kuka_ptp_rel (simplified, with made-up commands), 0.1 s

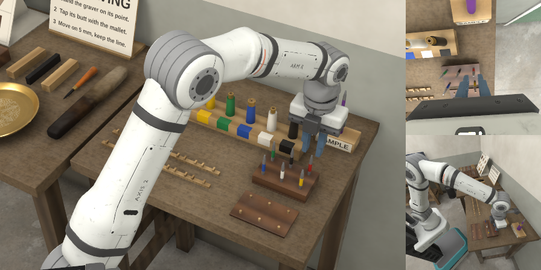R joints 57 29 90 0 61 -21, 367 -481 108, 0 0 -100, -59 -81 0, 20. Torso joints 380. Base. Camera -566 -135 1039, 73 -8 -68, -12 -99 -1

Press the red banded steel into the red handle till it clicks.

PTP_REL {A1 0.00, A2 0.07, A3 -0.08, A4 0.00, A5 0.03, A6 0.00}
